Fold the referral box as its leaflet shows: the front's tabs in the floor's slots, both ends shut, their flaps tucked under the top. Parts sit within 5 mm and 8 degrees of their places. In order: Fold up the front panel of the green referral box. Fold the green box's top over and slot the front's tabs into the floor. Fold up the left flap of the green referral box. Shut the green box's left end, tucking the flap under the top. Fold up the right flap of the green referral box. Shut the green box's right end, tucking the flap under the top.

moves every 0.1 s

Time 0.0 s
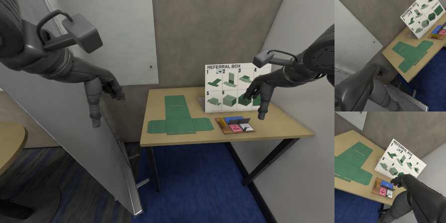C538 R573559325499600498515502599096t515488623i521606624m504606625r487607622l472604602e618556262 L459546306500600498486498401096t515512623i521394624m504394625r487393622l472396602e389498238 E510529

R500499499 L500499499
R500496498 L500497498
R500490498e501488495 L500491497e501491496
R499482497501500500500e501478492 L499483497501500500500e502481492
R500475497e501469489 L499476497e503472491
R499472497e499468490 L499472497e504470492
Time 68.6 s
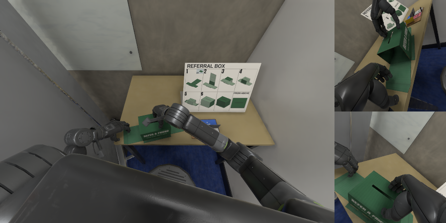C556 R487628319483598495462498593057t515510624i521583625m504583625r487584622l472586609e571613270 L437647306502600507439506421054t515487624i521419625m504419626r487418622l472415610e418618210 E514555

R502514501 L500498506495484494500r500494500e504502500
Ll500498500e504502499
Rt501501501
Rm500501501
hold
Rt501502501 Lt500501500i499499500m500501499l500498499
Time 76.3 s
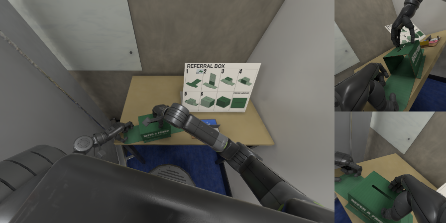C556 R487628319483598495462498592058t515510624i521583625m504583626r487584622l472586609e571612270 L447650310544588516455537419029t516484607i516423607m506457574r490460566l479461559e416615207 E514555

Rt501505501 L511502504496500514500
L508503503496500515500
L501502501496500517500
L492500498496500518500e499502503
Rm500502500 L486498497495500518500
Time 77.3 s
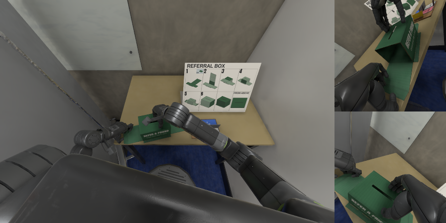C556 R487628319484598494462499592057t515511625i521583625m504583625r487584622l472586609e571612271 L440654309504600506446507416029t516484607i516423607m506457574r490460566l479461559e413615210 E514555

L503511502
L506505503
R502514501 L508504504
Rt502504500 L509504504
L506501503500500497500t502500500
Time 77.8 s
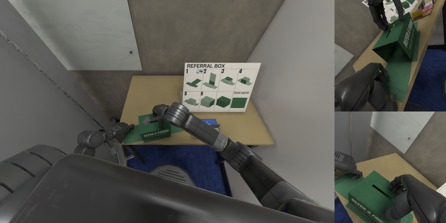C556 R487628319483598494462499593057t515511624i521583625m504584625r487584622l472586609e571612271 L442656310504600506446507416029t514484607i516423607m506457574r490460566l479461559e414616212 E514555

L504498501501500493500
Rt501504500m500501501 L502496501503500487500t503500500
L501493500505500482500
L500492501505500480500t501500500e497492488
L500491501505500480500t499500500
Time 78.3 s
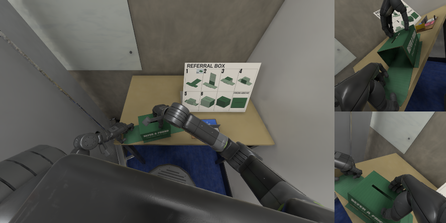C556 R487628319483598495462499592058t515510624i521583625m504583625r487584622l472586609e571612271 L444653309524596511449522417029t517484607i516423607m506457574r490460566l479461559e412614208 E514555

L502493502505500480500
L504493503504499483500
L506490503502499492500
L507485503500500502500
L508481503498500508500
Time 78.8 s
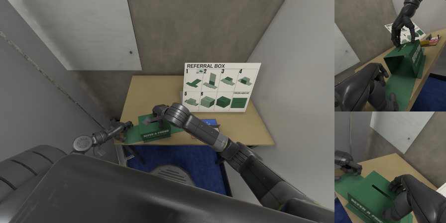C556 R487628319483598495462499593058t515510624i521583625m504583625r487584622l472586609e571612270 L446649310542589516455536418029t516484607i516423607m506457574r490460566l479461559e413613207 E514555

Rt501505501m499501502 L509479503497500508500
L512477505498500507500
L514478505499500506500
Rt501505500 L517480506499500505500
L517484506499500503500
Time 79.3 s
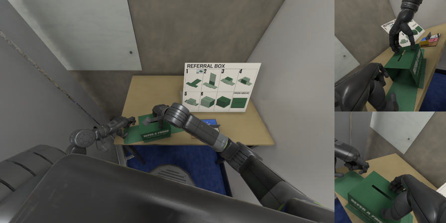C556 R487628319483598495462498592057t515510625i521583625m504583626r487584622l472586609e571612270 L451639312532594513451528417029t516484607i516423607m506457574r490460566l479461559e411614211 E514555

Rm499502501 L513490504
Rt501506500 L506496502
hold
hold
Rm500502500 L489506499498500505500
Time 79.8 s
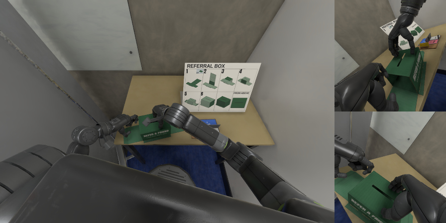C556 R487628319483598495462498592057t515510624i521583625m504583626r487584622l472586609e571612270 L454636312531594513451527417029t516484607i516423607m506457574r490460566l479461559e411616213 E514555

R502514500499501500500 L478511496497500510500
L471515494496500514500
R502514501t501505501 L471515493496500514500
L471515494496500514500
L473515495497500513500
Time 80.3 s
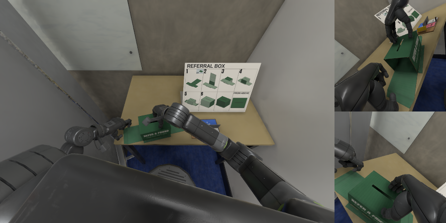C556 R487628319483598494462499593057t515511624i521583625m504584625r487584622l472586609e571612271 L441643309512599507447513416029t516484607i516423607m506457574r490460566l479461559e405611211 E514555

Rm499501501 L482519496498500509500e500496493
L492522498
L499523499
Rm500501501 L501519500
L501515501
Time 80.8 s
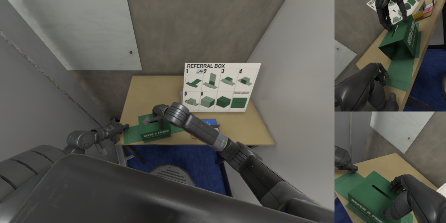C556 R487628319483598494462499593057t515511625i521583625m504583625r487584622l472586609e571612271 L435653307504600506446507416029t516484607i516423607m506457574r490460566l479461559e406610209 E514555

L501512502
L502510502
Rt501505500 L503508503
hold
hold
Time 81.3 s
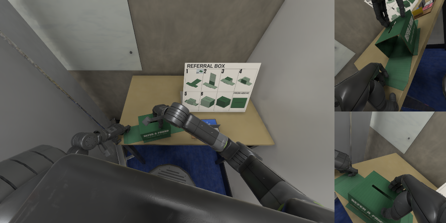C556 R487628319483598494462499593057t515511625i521583625m504583625r487584622l472586609e571612271 L436656308504600506446507416029t516484607i516423607m506457574r490460566l479461559e407611209 E514555

Rm499500501
hold
hold
L504502503
L507502503
Rm500500501 L509502504
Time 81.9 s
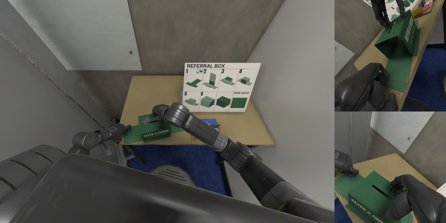C556 R487628319483598495462499593057t515511624i521583625m504583625r487584622l472586609e571612271 L437656308504600505446507416029t515483607i516423607m506457574r490460566l479461559e408612210 E514555

L509502503t501500500
L507502503
Rt501505500 L506502502t502500500
L504502502
hold
Lt503500500
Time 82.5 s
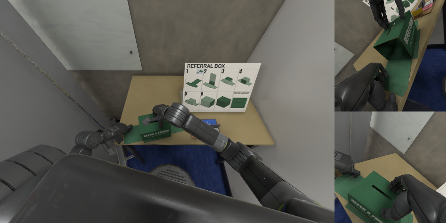C556 R487628319483598495462498593057t515510624i521583625m504583625r487584622l472586609e571612271 L439656309504600506446507416029t515484607i516423607m506457574r490460566l479461559e409613211 E514555

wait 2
L503499501500500497500t504499500
L503495501501500493500
Rt501506500 L503492501503500487500
L503491501505499482500e497491488
L504491501505499479500e499492489
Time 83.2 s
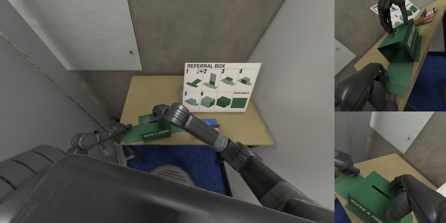C556 R487628319483598495462498593058t515510624i521583625m504582625r487584622l472586609e571612270 L440654309517598509447517417030t514485608i516423607m506457574r490460566l479461559e407611208 E514555

L505492502505499480500t505498499
L506493502503499486500
Lt506497498
Rt502507501m500501501
L507500502500500499500t506496498
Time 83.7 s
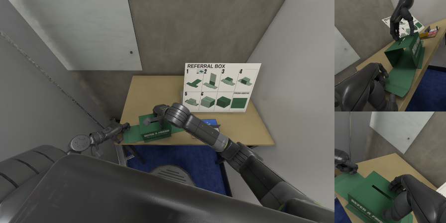C556 R488628319484599495463498593058t514510624i521583625m504583625r487584622l472586609e572612271 L441652309534593513452530417030t514484607i516423607m506457574r490460566l479461559e407609207 E514555

Rt503507501 Lt506497498
hold
L506499503t507497498
Rt504506500 L507497503500499498500
L507493503501499497500
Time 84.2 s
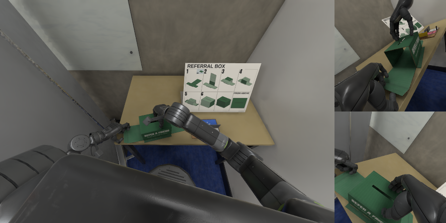C556 R488628319484599495463499593057t514511625i521583625m503583625r487584622l472586609e572612271 L440652309535593513452530418028t516483606i516423607m506457574r490460566l479461559e407609207 E514555

L509488502501498495500t506498499
Rm501501501 L510483502501499494500t506499499
L513480502501499494500
R501514499t504506500 L511478502501499496500t498502500
Rm500500501 L513477502t495502501
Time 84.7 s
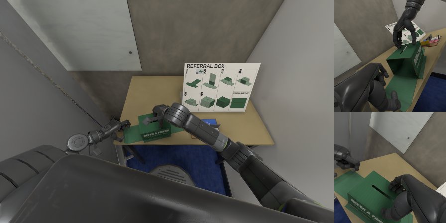C556 R487628319483598495462499593057t515511624i521583625m505583625r487584622l472586609e571612270 L444644309541590516455535418027t521481606i516423607m506457574r490460566l479461559e406609206 E514555

L517478503500500501500t495502501
L522480506499500505500
L525482508497500509500
L520485508497500509500
hold
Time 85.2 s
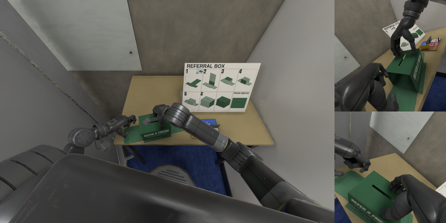C556 R487628319483598495462498593057t515511624i521583625m504584625r487584622l472586609e571612270 L453635311534593513452529417029t517483607i516423607m506457574r490460566l479461559e405612212 E514555

L503498502500500502500
hold
hold
L494509508494493506500
L487518514488487513500
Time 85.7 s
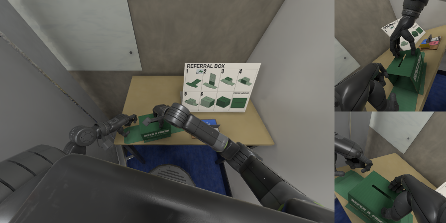C556 R487628319484599495463498593057t515511624i521583625m504584625r487584622l472586609e571612270 L453635312530595512453525415029t517483607i516423607m506457574r490460566l479461559e406613213 E514555

Rm500499500 L483524518485482517500
L482525517484481517500
R500511499 L482525517484481517500e518521534
R500509499t504505501 L482526516485482517500e517518534
R500506500 L489525512491488512500e512511520
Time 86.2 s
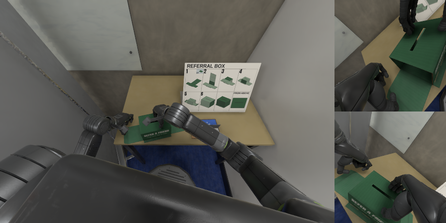C556 R487628319484599495462499593057t515511624i521583625m504584625r487584622l472586609e571612270 L442648318503600491479492403029t516483607i516423607m506457574r490460566l479461559e413622228 E514555

R500503500m499498501 L496523506
L500519501499499502500
R500503499 L500514499
Rt501502500 L501508497
L503504493
